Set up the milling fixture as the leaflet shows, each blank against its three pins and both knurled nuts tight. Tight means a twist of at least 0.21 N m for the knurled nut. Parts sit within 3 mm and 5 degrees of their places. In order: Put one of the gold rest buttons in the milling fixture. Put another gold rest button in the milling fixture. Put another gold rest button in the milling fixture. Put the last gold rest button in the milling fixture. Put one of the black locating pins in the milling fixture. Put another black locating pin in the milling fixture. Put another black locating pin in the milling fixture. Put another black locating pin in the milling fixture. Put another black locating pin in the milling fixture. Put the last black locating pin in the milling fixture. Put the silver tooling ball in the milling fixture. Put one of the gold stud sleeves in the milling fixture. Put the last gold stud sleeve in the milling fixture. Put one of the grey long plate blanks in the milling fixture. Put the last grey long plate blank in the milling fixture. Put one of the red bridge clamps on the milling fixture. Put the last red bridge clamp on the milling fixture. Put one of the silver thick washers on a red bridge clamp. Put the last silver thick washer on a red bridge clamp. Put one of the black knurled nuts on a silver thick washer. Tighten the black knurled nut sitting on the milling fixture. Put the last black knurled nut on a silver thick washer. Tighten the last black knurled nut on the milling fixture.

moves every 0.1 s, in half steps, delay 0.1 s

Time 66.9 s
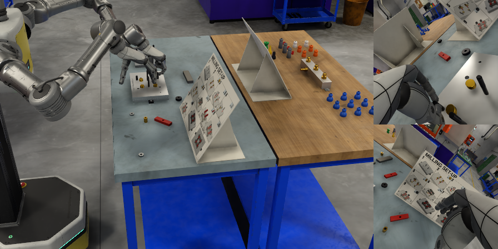C532 R451690634500600500599500517104t509490633i525612635m507613635r489613631e390670557 L463743750505600499402505518000t518460623i519439624m507452570r489455561e375663815

Lt500495498
Lt500495498
Lt500495498
Lt500495498
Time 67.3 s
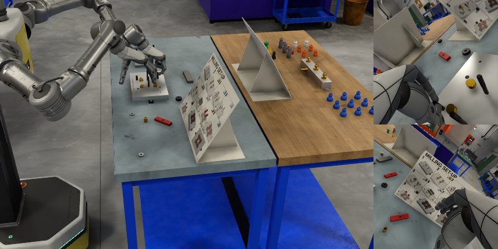C532 R451690634500600500599500517104t509490633i525612635m507613635r489613631e390670557 L463743751505600499402505518000t518460622i519439624m507452570r489455561e375663815

Lt499495499
L498500500t499495499
L498502500t499495498
L498504500t500495498
Lt499495498
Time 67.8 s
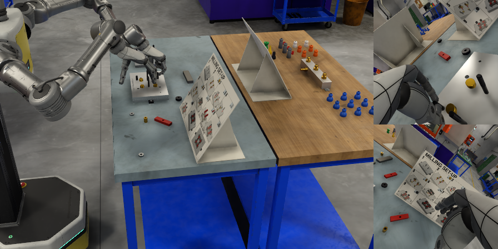C532 R451690634500600500599500517104t509490633i525612635m507613635r489613631e390670557 L463743751505600499402505518000t518460622i519439624m507452570r489455561e375663815

Lt499495498
Lt499495498
Lt499495498
L496500501t500497499i501503499
L496506501t500500501i500501500
L498510500t500501500i500499500
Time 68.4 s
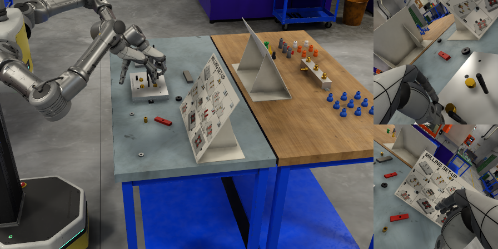C532 R451690634500600500599500517104t509490633i525612635m507613635r489613631e390670557 L463744751505600499402505518000t518460622i519439624m507452570r489455561e375664815

L498506500
L498490500t500501499i500499499
L496468501t500501500i500499500
L492448516t499505500i499495500m500500501
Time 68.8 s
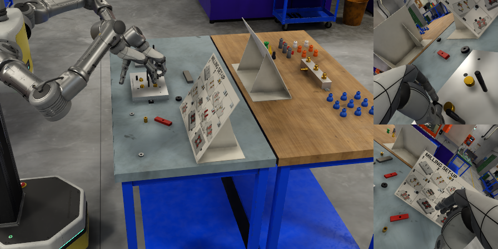C532 R451690634500600500599500517104t509490633i525612635m507613635r489613631e390670557 L463744751505600499402505518001t518462622i519437624m507452570r489455561e375663815

L479440540500498500500t499506500i499493500m500501505r500501505e470452522
L465444575500490500500m500501507r500501506e447450538
L450460605500482500500m500501507r501501506e426462551
L440476624500474500500m500500505r501501505e413478556
